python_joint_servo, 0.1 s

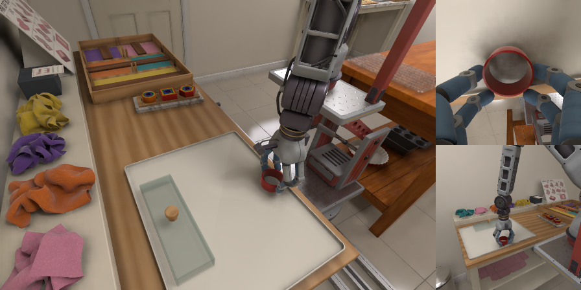R joints -37 38 130 0 11 134, 557 245 879, 0 0 -100, -13 -99 0, 56, tips 18 -36 147, 18 36 147, -18 28 145, -18 -28 145. Torso joints 504. Base. Camera 914 527 1359, -37 -65 -67, -88 47 4
arm.servo_j([-0.643, 0.672, 2.273, 0.004, 0.194, 2.340])
arm.gripper.move(0.056)
arm.move_thumb(0.018, -0.036, 0.147)
arm.move_index(0.018, 0.036, 0.147)
arm.move_middle(-0.018, 0.028, 0.145)
arm.move_ring(-0.018, -0.028, 0.145)
torso.move(0.504)
base.move(0.000, 0.000, 0.000)

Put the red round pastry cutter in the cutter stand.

arm.servo_j([-0.623, 0.586, 2.288, 0.004, 0.266, 2.320])
arm.gripper.move(0.041)
arm.move_thumb(0.018, -0.023, 0.145)
arm.move_index(0.018, 0.020, 0.144)
arm.move_middle(-0.018, 0.020, 0.144)
arm.move_ring(-0.018, -0.020, 0.144)
